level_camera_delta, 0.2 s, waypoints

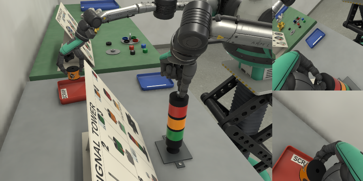R -264 408 823, 0 100 1, -97 1 -26, 43, tips 15 17 124, 24 75 125, 7 75 125, -10 43 56, -22 42 51. L 112 300 485, -1 100 0, 1 0 -100, 0, tips 18 -36 124, 17 -56 124, 7 -44 63, -10 -42 57, -21 -41 51. Base. Camera 518, 0 53 85, 100 1 0

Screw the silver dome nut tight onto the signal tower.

R499501500500500500485t500515497i499494499m500492498r500500500l500500500 L498502499499551500500t498492498i501505498m500500500r500498499l500499499 B500500500
